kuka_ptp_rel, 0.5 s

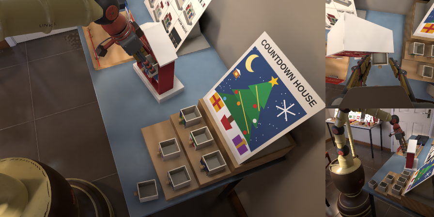R joints -23 1 19 91 -6 47 15, 617 225 997, 36 7 -93, 20 -98 0, 61. Torso joints 24. Base. Camera 474 -325 1639, 18 48 -86, 94 -35 0

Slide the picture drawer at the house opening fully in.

PTP_REL {A1 -0.34, A2 -2.63, A3 0.76, A4 2.88, A5 -0.27, A6 -0.99, A7 0.58}
